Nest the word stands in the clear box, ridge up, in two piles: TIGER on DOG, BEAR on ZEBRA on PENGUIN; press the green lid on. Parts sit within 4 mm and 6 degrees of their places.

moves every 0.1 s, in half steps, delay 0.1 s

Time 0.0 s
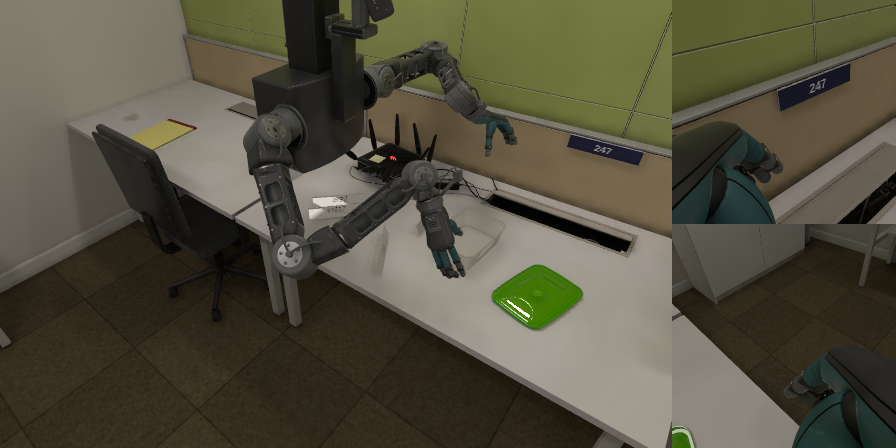C539 R566684448556582516482530406096t515488623i521606624m504606625r487607622e465676440 L625674561527589464413506450096t515512623i521394624m504394625r487393622e584630657

hold
R500494500 L500494500
R500482500e500482500 L500482500e500482500
R500464500e500464500 L500464500e500464500
R500448500e502452499 L500448500e500452500
R500448500e504454499 L500446500e500454500
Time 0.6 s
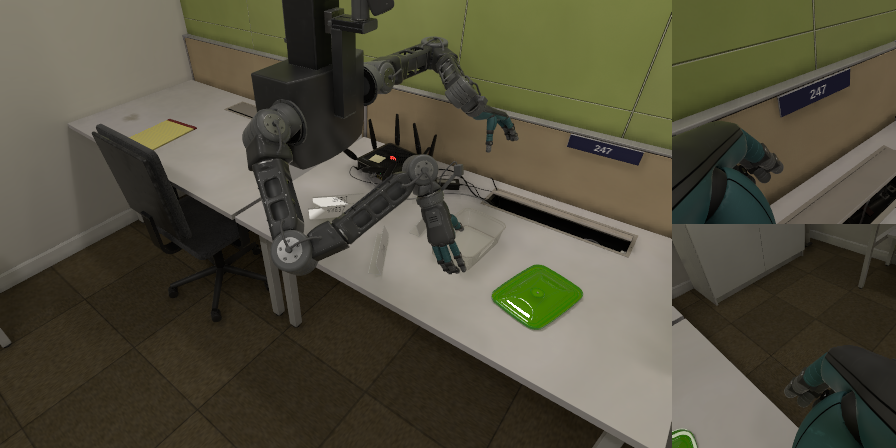C539 R566679448556582516482530406096t515488623i521606624m504606625r487607622e466673440 L625669561527589464413506450096t515512623i521394624m504394625r487393622e584626657

R500450500e504456499 L500452500e500456500
R500458500e500458500 L500458500e500458500
R500460500e500458500 L500460500e500458500
R500464500e498460501 L500462500e500460500
R500474500e494466502 L500476500e500466500
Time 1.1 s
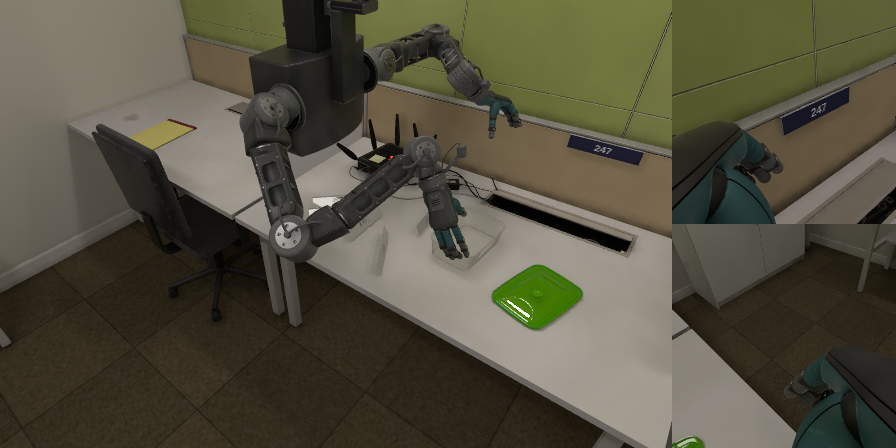C539 R566667448556582516482530406096t515488623i521606624m504606625r487607622e466660439 L625656561527589464413506450096t515512623i521394624m504394625r487393622e584613657

R500490500
hold
hold
hold
hold
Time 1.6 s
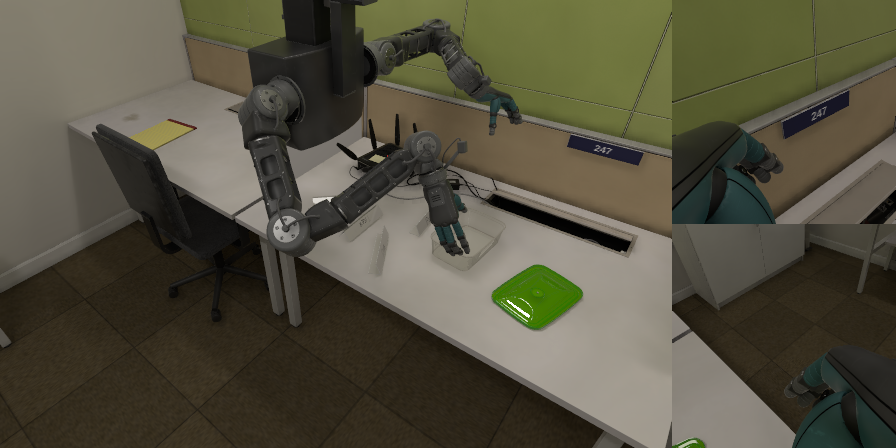C539 R566666448556582516482530406096t515488623i521606624m504606625r487607622e465658440 L625655561527589464413506450096t515512623i521394624m504394625r487393622e584611657

hold
B500499504
B500498511
B500497520
B500496529
B500495537
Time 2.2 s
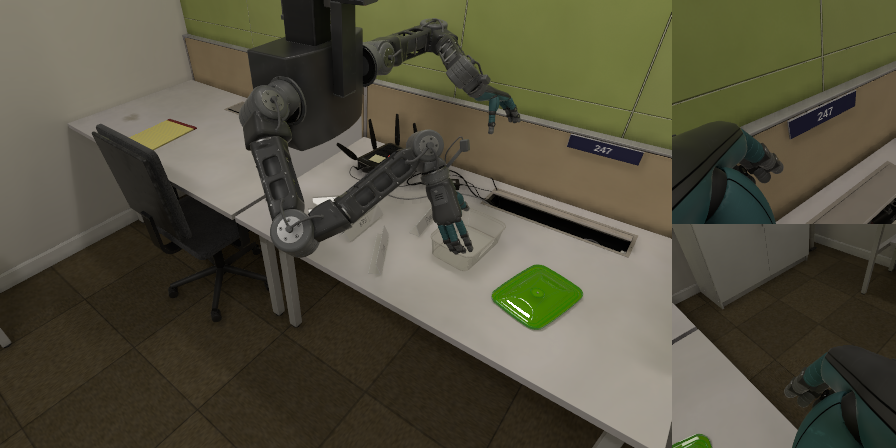C539 R569665450555582518485530406096t515488623i521606624m504606625r487607622e470658438 L624655566528589464415506447096t515512623i521394624m504394625r487393622e578611661

B499493545
B499492552
B499491560
B499490566
B498489572
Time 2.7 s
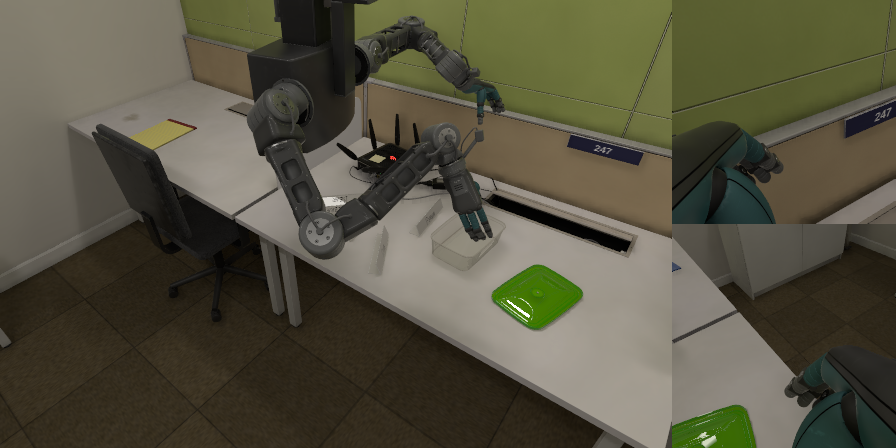C539 R582666463552582526500530405096t515488623i521606624m504606625r487607622e485658436 L619655585533589469424506435096t515512623i521394624m504394625r487393622e561611672

B497487577
B495487581
B494486584
B494486587
B494486590
